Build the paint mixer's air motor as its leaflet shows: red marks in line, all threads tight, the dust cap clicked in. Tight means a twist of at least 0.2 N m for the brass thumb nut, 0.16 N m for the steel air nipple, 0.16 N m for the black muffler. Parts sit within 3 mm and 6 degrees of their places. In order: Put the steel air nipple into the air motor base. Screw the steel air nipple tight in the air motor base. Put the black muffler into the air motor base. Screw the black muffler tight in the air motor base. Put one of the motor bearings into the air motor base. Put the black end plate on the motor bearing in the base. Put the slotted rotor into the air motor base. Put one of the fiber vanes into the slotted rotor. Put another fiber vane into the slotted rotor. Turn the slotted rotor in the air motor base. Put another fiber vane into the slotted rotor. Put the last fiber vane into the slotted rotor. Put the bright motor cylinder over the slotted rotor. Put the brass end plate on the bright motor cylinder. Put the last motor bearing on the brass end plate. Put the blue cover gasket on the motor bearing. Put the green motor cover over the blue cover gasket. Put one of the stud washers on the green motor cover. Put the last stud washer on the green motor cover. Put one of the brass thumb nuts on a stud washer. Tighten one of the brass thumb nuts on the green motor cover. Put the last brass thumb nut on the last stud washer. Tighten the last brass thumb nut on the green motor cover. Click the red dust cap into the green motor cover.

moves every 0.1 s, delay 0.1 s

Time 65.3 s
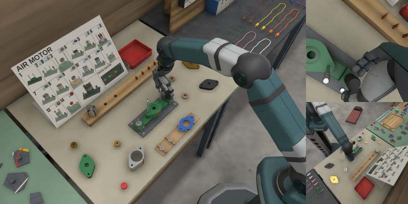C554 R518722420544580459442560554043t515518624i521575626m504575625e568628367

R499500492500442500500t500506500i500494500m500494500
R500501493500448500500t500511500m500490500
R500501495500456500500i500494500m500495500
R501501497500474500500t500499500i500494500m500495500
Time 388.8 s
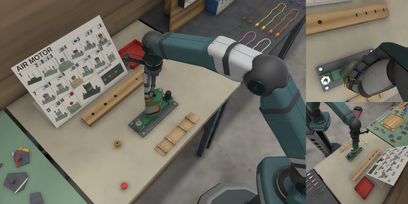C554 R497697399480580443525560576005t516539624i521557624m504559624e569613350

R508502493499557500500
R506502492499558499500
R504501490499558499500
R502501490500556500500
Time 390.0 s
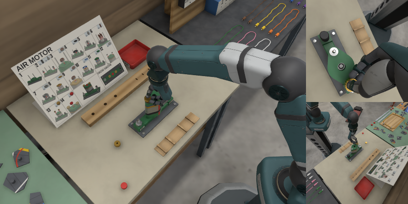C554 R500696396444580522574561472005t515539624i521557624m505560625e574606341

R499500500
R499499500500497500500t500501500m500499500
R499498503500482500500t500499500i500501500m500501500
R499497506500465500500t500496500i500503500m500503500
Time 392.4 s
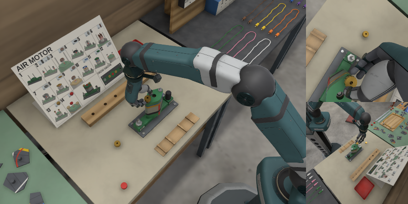C554 R496695394544580541441560446027t515526624i521568626m505568625e561617346

R510499497500439500500
R510500499500439500500
R509501501500438499500
R508502504500439499500t500504500i500494500m499496500
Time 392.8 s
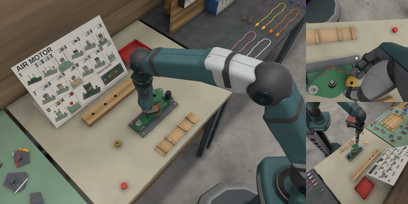C554 R498695394497580561503561421027t515526624i521568626m505568625e567610341

R507503505500445499500
R507503505500455500500i500494500m500495500
R503502503500472500500t500504500i500494500m500495500
R501501501i500496500m500495500
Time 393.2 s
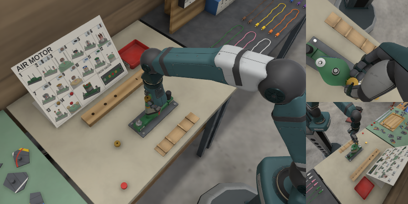C554 R500696396458580544555561443018t515529624i521562626m504564625e572607340

Rt500503500i500500499m500495500
Rt500504500m500501500
hold
Rt500504500
Rt500504500i500501500
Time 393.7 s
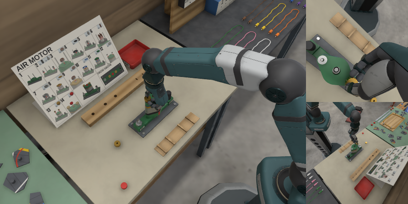C554 R499696395456580542558560445013t516535624i521562625m504563625e572606340

hold
R500500500500501500500t500504500
R499501499500512500500t500501500m500499500
R497501497500527500500t500505498i500497499m500497499
R494501496500543500500
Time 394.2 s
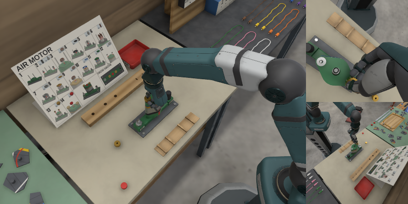C554 R499696395461580547551561439010t515537625i521563625m504563625e572606340

R492501496500553500500t501506498i500496499m500497499
R491501497500557500500t501504499
R490501499500558500500m500497499
R490501501500559500500t500503499
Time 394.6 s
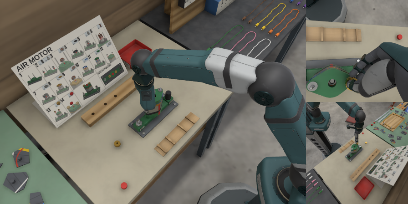C554 R498696394503580560497560420006t516540624i521560624m504562625e567610341

R491501503500559500500
R492501505500558500500
R493501507500559500500
R494501508500559500500
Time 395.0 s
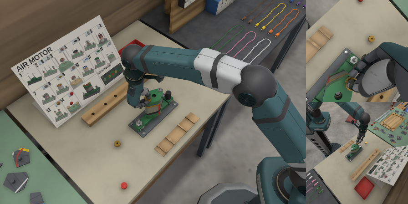C554 R496696394547580538439560448006t516540623i521559624m504562625e561617345

R496501510501559501500
R498501510501559501500
R501501511500559500500
R503501510500558500500
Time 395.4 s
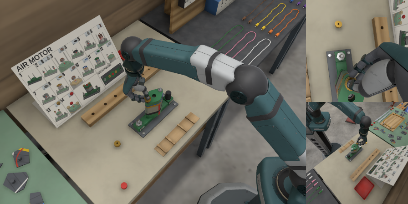C554 R495696395560580491421560511005t516540623i521559624m504561625e559622350

R505501509500558500500
R507501508500559500500
R508502506500559500500
R509502505500559500500
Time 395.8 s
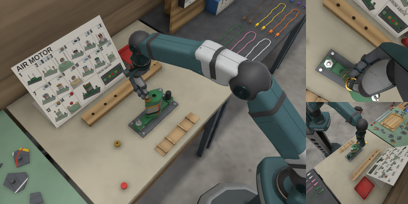C554 R496697397534580450455561566005t516540623i521559624m504561625e562621353

R511501503500559500500
R511501501500559500500
R511501499500558500500
R510502497500558500500
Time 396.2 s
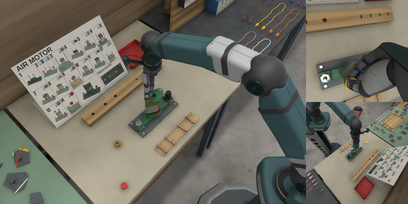C554 R497697398486580441518560578005t516540623i521559624m504561624e568615351

R509502495500558500500
R508502493500559500500
R506502492500559500500
R504502491499559500500
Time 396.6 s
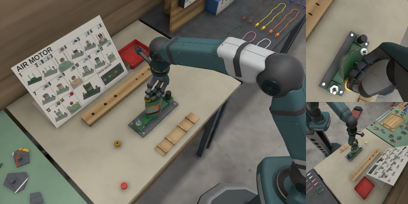C554 R499697398447580472569561539005t515539624i521559624m504560624e573608346

R502501491499558499500t501504499
R500501491499552499500
R499502492499544500500
R499502495500527500500
